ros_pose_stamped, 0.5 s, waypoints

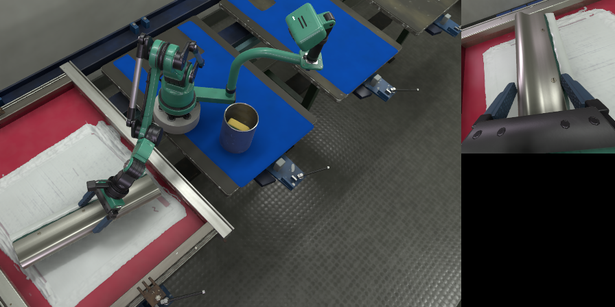R 374 -185 75, 41 -58 -70, -82 -57 0, 71. Camera 739 28 1057, -50 12 -86, -1 99 14
pose: {position: {x: 0.3738, y: -0.1850, z: 0.0748}, orientation: {x: 0.818, y: -0.427, z: 0.342, w: 0.179}}
gripper: {position: 0.0706}

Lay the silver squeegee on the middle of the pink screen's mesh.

pose: {position: {x: 0.3121, y: -0.2488, z: 0.0571}, orientation: {x: 0.791, y: -0.477, z: 0.329, w: 0.198}}
gripper: {position: 0.0609}
